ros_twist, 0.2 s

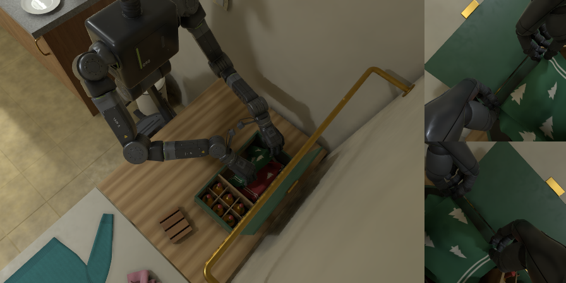R 617 -22 894, 31 0 -95, 91 29 29, 0, tips 18 47 121, 24 60 125, 4 58 125, -13 54 122, -27 56 110. L 622 139 897, 31 0 -95, -91 29 -30, 0, tips 13 -48 120, 20 -58 124, 4 -58 124, -13 -55 122, -28 -57 109. Base. Camera 692 -449 2052, -23 35 -91, 75 66 7

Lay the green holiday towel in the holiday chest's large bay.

right_twist: {linear: {x: 0.022, y: 0.000, z: -0.014}, angular: {x: 0.00, y: -0.02, z: 0.00}}
right_gripper: {position: 0.000}
right_thumb: {thumb_x: 0.000, thumb_y: 0.000, thumb_z: 0.000}
right_index: {index_x: 0.000, index_y: 0.000, index_z: 0.000}
right_middle: {middle_x: 0.000, middle_y: 0.000, middle_z: 0.000}
right_ring: {ring_x: 0.000, ring_y: 0.000, ring_z: 0.000}
right_little: {little_x: 0.000, little_y: 0.000, little_z: 0.000}
left_twist: {linear: {x: 0.022, y: -0.002, z: -0.011}, angular: {x: 0.00, y: 0.00, z: 0.00}}
left_gripper: {position: 0.000}
left_thumb: {thumb_x: 0.000, thumb_y: 0.000, thumb_z: 0.000}
left_index: {index_x: 0.000, index_y: 0.000, index_z: 0.000}
left_middle: {middle_x: 0.000, middle_y: 0.000, middle_z: 0.000}
left_ring: {ring_x: 0.000, ring_y: 0.000, ring_z: 0.000}
left_little: {little_x: 0.000, little_y: 0.000, little_z: 0.000}
cmd_vel: {linear: {x: 0.000, y: 0.000}, angular: {z: 0.00}}
